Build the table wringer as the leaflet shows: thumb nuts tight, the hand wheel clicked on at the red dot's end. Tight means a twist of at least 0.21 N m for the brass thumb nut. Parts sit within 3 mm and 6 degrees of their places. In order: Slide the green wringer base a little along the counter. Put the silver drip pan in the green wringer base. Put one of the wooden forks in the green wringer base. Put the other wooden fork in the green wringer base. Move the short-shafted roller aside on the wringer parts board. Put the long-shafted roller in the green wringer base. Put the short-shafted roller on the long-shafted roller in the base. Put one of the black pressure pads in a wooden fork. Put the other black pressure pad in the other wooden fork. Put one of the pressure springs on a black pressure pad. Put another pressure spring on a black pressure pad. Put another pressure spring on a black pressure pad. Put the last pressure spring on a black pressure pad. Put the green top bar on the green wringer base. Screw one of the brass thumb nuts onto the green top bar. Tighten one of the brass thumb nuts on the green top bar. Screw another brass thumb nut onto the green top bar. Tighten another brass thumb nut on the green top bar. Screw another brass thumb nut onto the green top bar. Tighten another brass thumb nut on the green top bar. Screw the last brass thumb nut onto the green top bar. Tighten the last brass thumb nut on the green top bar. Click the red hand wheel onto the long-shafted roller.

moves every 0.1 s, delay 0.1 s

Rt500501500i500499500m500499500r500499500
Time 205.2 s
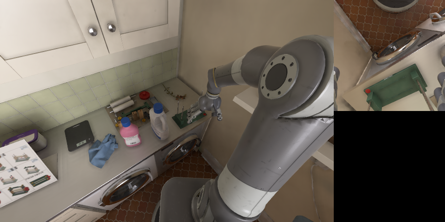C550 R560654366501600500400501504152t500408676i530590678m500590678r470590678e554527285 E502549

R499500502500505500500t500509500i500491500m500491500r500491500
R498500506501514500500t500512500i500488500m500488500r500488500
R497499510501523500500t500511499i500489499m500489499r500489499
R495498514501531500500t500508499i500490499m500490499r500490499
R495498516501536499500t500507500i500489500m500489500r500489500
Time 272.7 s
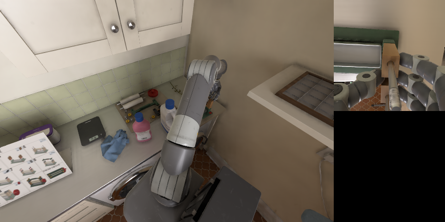C550 R588683436502600502585498552014t500480675i530520678m500517677r470520678e539572358 E451549

Rt500497500i500503500m500503500r500503500
Rt500496500i500504500m500504500r500504500
Rt500487500i500512500m500515500r500512500
Ri500510500m500513500r500510500
Rt500491501
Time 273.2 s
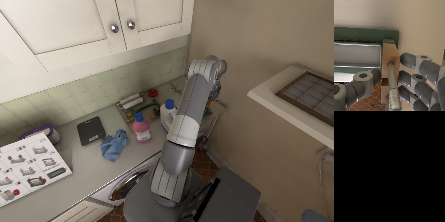C550 R587683436502600502585498552033t500471675i530529678m500527678r470529678e539572358 E451549

hold
R500497500t500498501m500501501r500501500
R500487500
R498478502t500499500
R491477516500501499500
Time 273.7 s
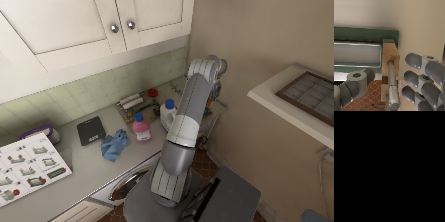C550 R587679436502600502585498552046t500465676i530533678m500534678r470533678e538570357 E451549

R482482531499503499500
R472491539499504499500
R465498540499506499500
R460501534499508499500
R455503529499509499500
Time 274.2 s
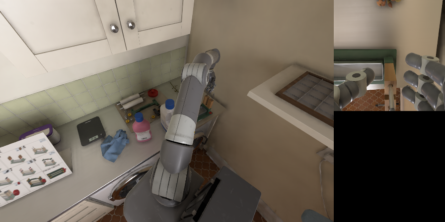C550 R574673453503600500589497545046t500464676i530533678m500533678r470533678e531584366 E451549

R452504523499511499500
R450505517499512500500
R448504512499513501500
R448503508499513501500
R448504504499513501500
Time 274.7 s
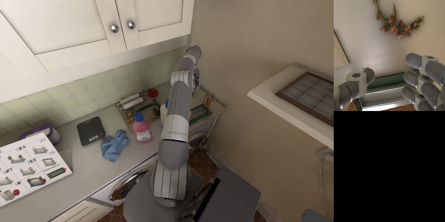C550 R546675463503600497597498523046t500464676i530533678m500533678r470533678e518593371 E451549

R448505501499514501500
R448505500500515502500
R448505498500515502500
R448505496500514502500
R448505494500514502500
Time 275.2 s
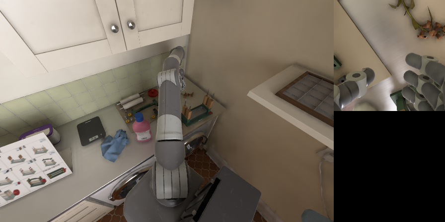C550 R517678464500600495600500495046t500464676i530533678m500533678r470533678e503590371 E451549

R448504493500515502500
R449504492501515502500
R449505491502515502500
R448504491502515502500e476486490
R448504491501515502500
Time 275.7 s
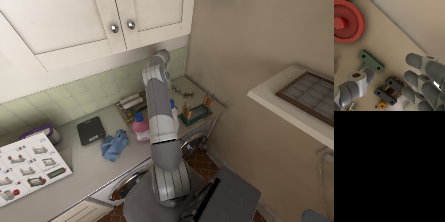C550 R488681460495600498594504467046t500464676i530533678m500533678r470533678e488583366 E451549

R449505491501515502500
R449507489502515502500
R448506489503515502500
R449506489503515501500
R449507488502514501500
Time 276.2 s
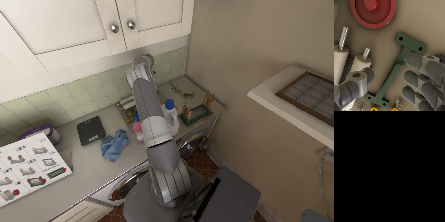C550 R459684455492600503580509441046t500464676i530533678m500533678r470533678e473579359 E451549

R449509488502514501500
R451509489503515501500
R454512489503514501500
R459514490502512500500
R474517494501507500500
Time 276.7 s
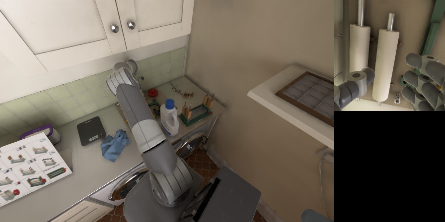C550 R432689449492599510561513422046t500464676i530533678m500533678r470533678e457583352 E451549

R489518498
R499512500501501501500
hold
hold
hold
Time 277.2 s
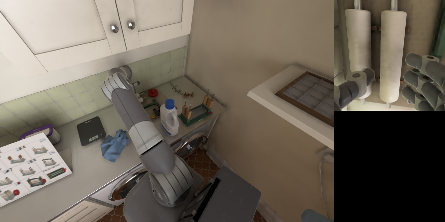C550 R427695448492599512557514419046t500464676i530533678m500533678r470533678e455585352 E451549

R500510500
R500520500
R500523500
R500520500
R500514499
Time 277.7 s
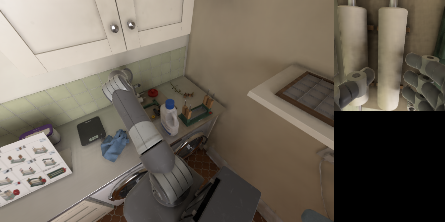C550 R427703448492599511557514419046t500464676i530533678m500533678r470533678e455590354 E451549

R500507500
R500503500
hold
hold
Rt500499500
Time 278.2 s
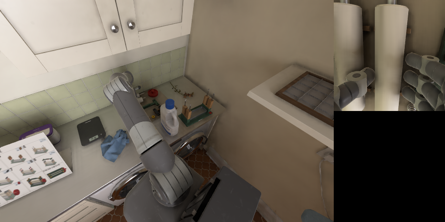C550 R427706448492599512557514419045t500465676i530533678m500533678r470533678e455591354 E451549

Ri500496500m500495500r500496500
Ri500495500m500494500r500495500
Rr500495500
Ri500495500m500494499r500495500
Ri500495500m500499499r500499500
Rt500505499i500498499m500497499r500498499
Rt500517496i500493498m500491498r500492498
R499498500t500528491i500487496m500485496r500486496
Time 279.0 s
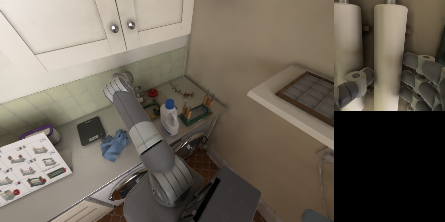C550 R427706448492599512557514419039t500466675i530528678m500528678r470528678e455591354 E451549

R500495500t500530489i500485495m500483495r500484495
R500489500t500530489i500484495m500482495r500483495
R500482500
R500475500
R499471500
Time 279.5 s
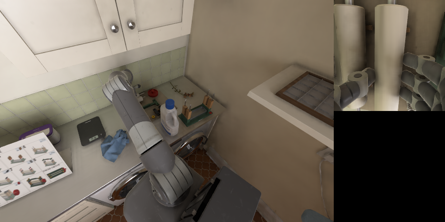C550 R427700448492599511557514419037t500467675i530528678m500527678r470527678e455587353 E451549

R500480500
hold
hold
hold
R510498500500494500500
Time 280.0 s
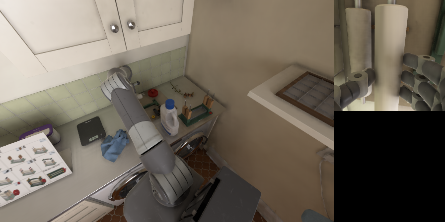C550 R427696448492599511557514419037t500467675i530528678m500527678r470527678e455585352 E451549

R522498500500487499500
R535498502500482499500
R541498502500477500500
R547497502500475501500
R549496501500474501500
